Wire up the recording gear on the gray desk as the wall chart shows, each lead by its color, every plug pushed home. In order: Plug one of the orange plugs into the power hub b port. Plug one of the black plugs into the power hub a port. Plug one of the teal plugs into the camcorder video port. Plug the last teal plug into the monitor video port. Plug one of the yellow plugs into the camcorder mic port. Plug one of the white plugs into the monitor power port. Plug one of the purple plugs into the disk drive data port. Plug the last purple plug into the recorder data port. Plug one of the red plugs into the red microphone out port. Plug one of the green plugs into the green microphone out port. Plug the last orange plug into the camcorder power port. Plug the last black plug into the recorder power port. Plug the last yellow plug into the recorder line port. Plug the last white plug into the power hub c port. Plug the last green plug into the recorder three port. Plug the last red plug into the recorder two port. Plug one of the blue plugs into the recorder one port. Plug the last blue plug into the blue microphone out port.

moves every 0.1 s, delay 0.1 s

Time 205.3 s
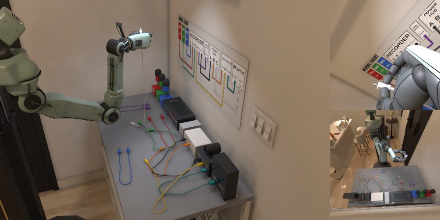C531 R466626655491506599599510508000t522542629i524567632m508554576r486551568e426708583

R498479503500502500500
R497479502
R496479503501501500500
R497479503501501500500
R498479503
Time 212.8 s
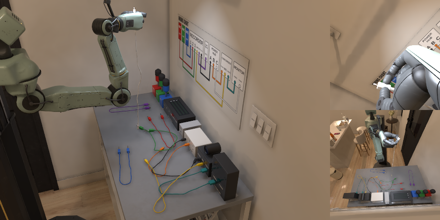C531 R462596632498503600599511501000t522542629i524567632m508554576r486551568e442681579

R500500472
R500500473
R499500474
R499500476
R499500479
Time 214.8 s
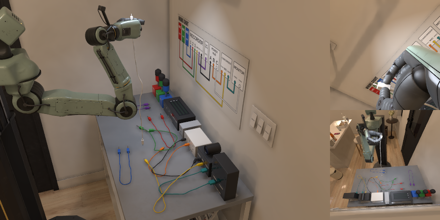C531 R462596603498503600599511502000t522542629i524567632m508554576r486551568e453679549

R500514492
R500519488499500500500
R501523483
R501524480499500500500
R501523478499501500500
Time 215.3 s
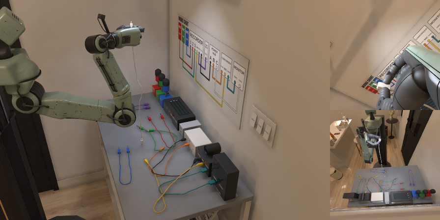C531 R461604599498504600599510502000t522542629i524567632m508554576r486551568e452688543

R502522477498501500500
R503522477
R504523476499500500500
R504523476499500500500
R503522476498501500500
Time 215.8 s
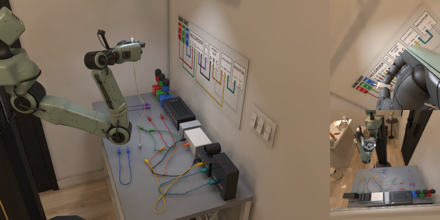C531 R462617587500506600599510500000t522542629i524567632m508554576r486551568e447701527

R503522476
R503522476499500500500
R504522476498501500500
R504522476
R503522476
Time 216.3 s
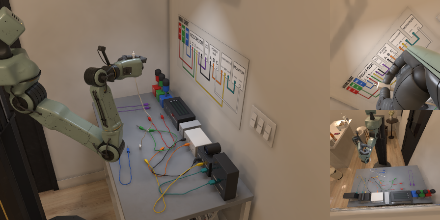C531 R464629573501508600599510498000t522542629i524567632m508554576r486551568e439713514

R502522476499501500500
R503522477498502500500
R504522478497502500500
R505522478497503501500
R506522478497505501500
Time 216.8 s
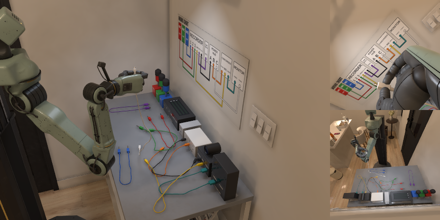C531 R467643558504512599599510494000t522542629i524567632m508554576r486551568e427724505

R507522478497506501500
R507522478496506500500
R507522478496506500500
R507522478497506501500
R506522478497506501500
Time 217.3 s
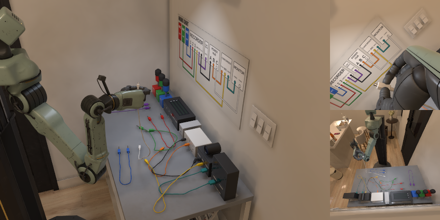C531 R471656546515518597598510483000t522542629i524567632m508554576r486551568e417732501

R506522479496506501500
R507522478496506501500
R507522478497506500500
R507523478497506500500
R506523479496506501500
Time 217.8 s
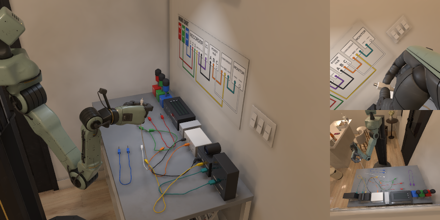C531 R475669533526524594595510471000t522542629i524567632m508554576r486551568e407738500

R506522479496507501500
R506521479497507500500
R508521480497506500500
R509522481496506501500
R511523482495507503500
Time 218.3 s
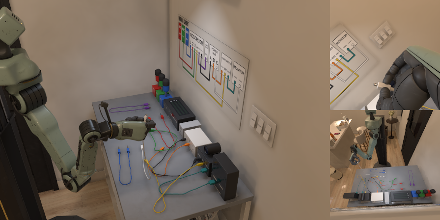C531 R479680522535529589592509461000t522542629i524567632m508554576r486551568e399744502

R514523484494509504500
R515522486494509504500
R515522486494509504500
R516523486494509504500
R516523486494509504500
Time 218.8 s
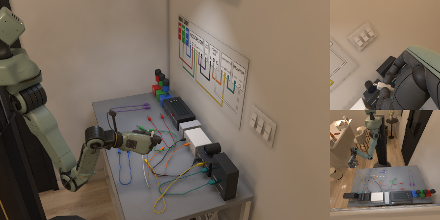C531 R487695511546541578583510446000t522542629i524567632m508554576r486551568e396746505

R516522487494509503500
R516522486494509503500
R516523486494509504500
R516523486494509504500
R516523486494509503500
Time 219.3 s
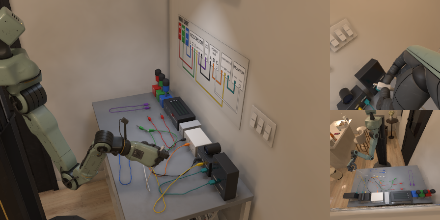C531 R496707503554551567574509433000t522542629i524567632m508554576r486551568e395748509

R516523487495509504500
R517523488495509504500
R518523490494509504500
R518523493494509505500
R519523496495508507500
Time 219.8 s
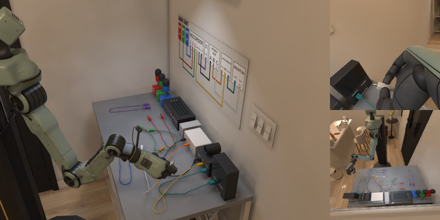C531 R506722495559563550560506420000t522542629i524567632m508554576r486551568e395748513

R521523499496507508500
R522523501497507509500
R522524502497507509500
R522524503496507509500
R522524503496507509500
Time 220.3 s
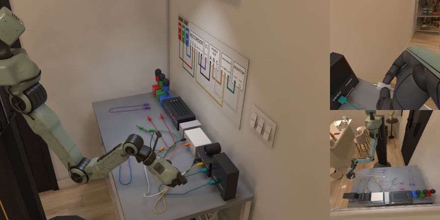C531 R518736493554575537548509413000t522542629i524567632m508554576r486551568e403745516

R522523502496507509500
R522523502497506509500
R522523502497506509500
R523522504496507509500
R523521505496507508500
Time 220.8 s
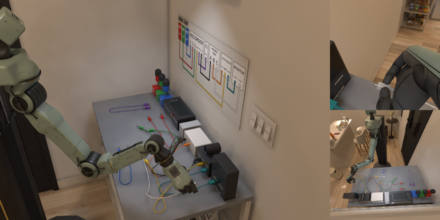C531 R528749494545585527537511408000t522542629i524567632m508554576r486551568e415738519

R524520507498505507500
R525519508499504506500
R526517508499504505500
R525516509500504505500
R524514509500503504500
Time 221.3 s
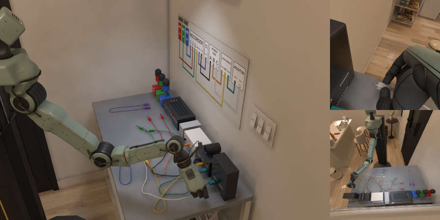C531 R543762497533592519525511404000t522542629i524567632m508554576r486551568e429727523

R521512508
R516509506500501500500
R510505504
R505502502500500500500
hold
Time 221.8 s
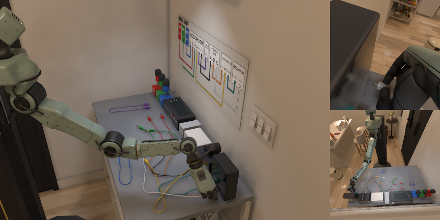C531 R553769500529594518521512403000t522542629i524566632m508554576r486551568e439714524

hold
hold
hold
R501500501
R502500501
R502500502
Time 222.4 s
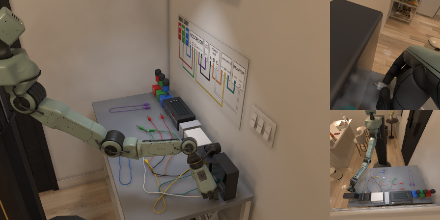C531 R553769501529594518522512403000t522542629i524566632m508554576r486551568e440713525

R502500502500500499500
R503500502
R503500502
hold
R501500501
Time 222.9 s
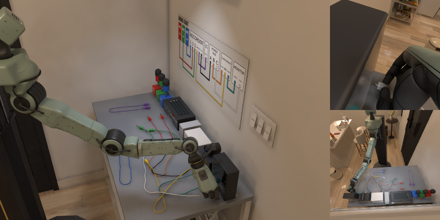C531 R555769502530594518522512403000t522542629i524566632m508554576r486551568e441712525

R502500501
hold
R502500501
hold
R502499501
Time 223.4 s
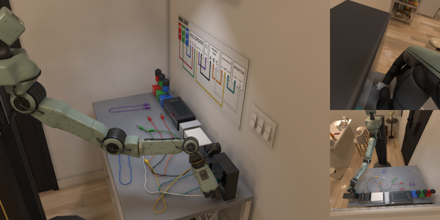C531 R556769502530594518522512403000t522542629i524566632m508554576r486551568e442711525

hold
R502499500
R502500500
R503500501t504519491
R503499501
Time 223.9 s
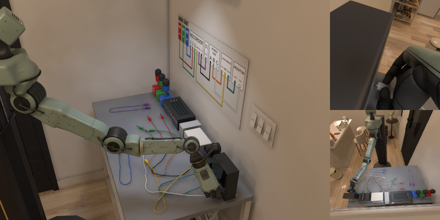C531 R557769502530594518522512403000t521542629i524566632m508554576r486551568e443709525

R503499501
R500500500
hold
hold
hold
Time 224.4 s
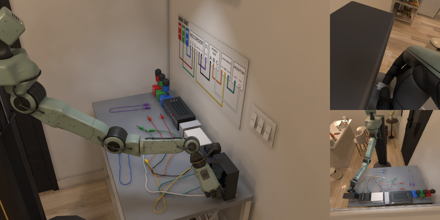C531 R557769503530594518522512403000t521542629i524567632m508554576r486551568e443709525

hold
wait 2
R501500500
R502500500
R503500500
R503500501
